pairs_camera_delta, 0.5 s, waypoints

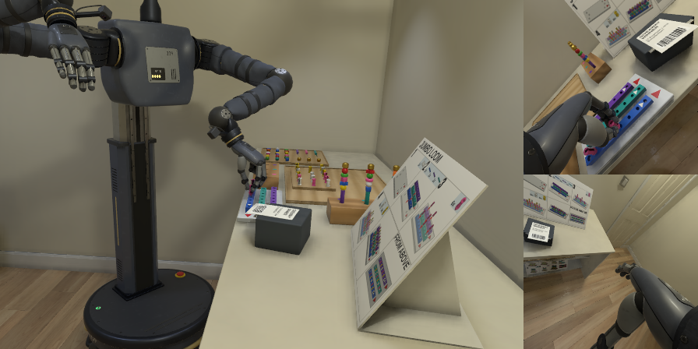R -398 -189 861, -4 96 26, 59 23 -78, 96, tips 15 -30 113, 21 123 113, 4 124 114, -13 124 110, -29 118 91. L -34 36 1187, -4 96 28, -96 -11 25, 2, tips 15 -39 124, 24 -56 126, 6 -56 125, -10 -42 56, -22 -42 51. Base. Camera 410, 4 -96 -26

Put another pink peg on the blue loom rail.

R: position x=+0 y=+0 z=+0 thumb thumb_x=+0 thumb_y=+0 thumb_z=+0 index index_x=+0 index_y=+0 index_z=+0 middle middle_x=+0 middle_y=-1 middle_z=+0 ring ring_x=+0 ring_y=+0 ring_z=+0 little little_x=+0 little_y=+1 little_z=-1 | L: position x=+0 y=+4 z=-2 rotation rx=-3.1 ry=+3.5 rz=-1.5 grip=-2 thumb thumb_x=+1 thumb_y=-7 thumb_z=-3 index index_x=-1 index_y=+4 index_z=-1 middle middle_x=+0 middle_y=+2 middle_z=-1 ring ring_x=+0 ring_y=+0 ring_z=+0 little little_x=+0 little_y=+0 little_z=+0 | base forward=+0 left=+0 turn_left=+0.0
